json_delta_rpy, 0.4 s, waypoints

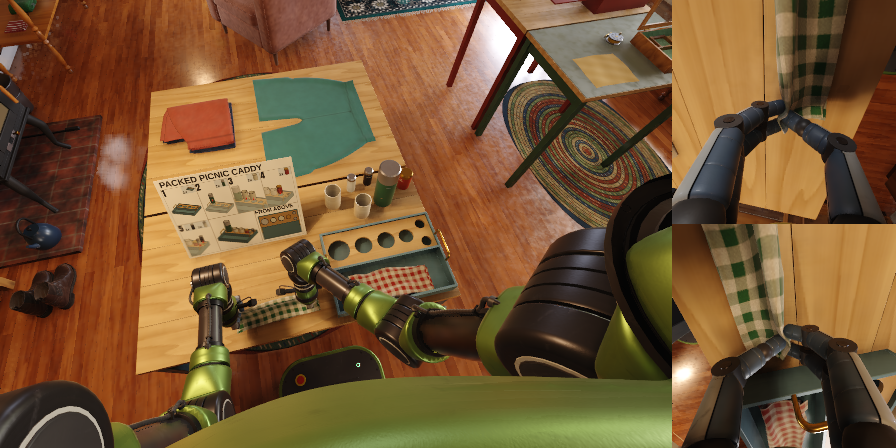R 372 11 825, 15 0 -99, 99 -2 15, 0, tips 0 -6 143, 12 8 145, -12 6 146. L 363 237 826, 15 -1 -99, -99 3 -15, 0, tips 0 7 143, 12 -6 146, -12 -7 145. Base. Camera 97 -14 1814, 45 -11 -89, -23 -97 0

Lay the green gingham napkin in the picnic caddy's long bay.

{"right": {"position": {"x": -22.5, "y": -1.8, "z": 63.7}, "rotation": {"roll": -0.2, "pitch": -15.9, "yaw": 0.1}, "thumb": {"thumb_x": 0.0, "thumb_y": 10.1, "thumb_z": -4.8}, "index": {"index_x": 0.0, "index_y": -7.6, "index_z": -3.6}, "middle": {"middle_x": 0.0, "middle_y": -10.7, "middle_z": -4.9}}, "left": {"position": {"x": -21.9, "y": 1.3, "z": 63.6}, "rotation": {"roll": -0.1, "pitch": -15.9, "yaw": 0.0}, "thumb": {"thumb_x": 0.0, "thumb_y": -9.7, "thumb_z": -4.3}, "index": {"index_x": 0.0, "index_y": 10.3, "index_z": -4.5}, "middle": {"middle_x": 0.0, "middle_y": 6.4, "middle_z": -2.5}}, "base": {"forward": 0.0, "left": 0.2, "turn_left": 0.0}}
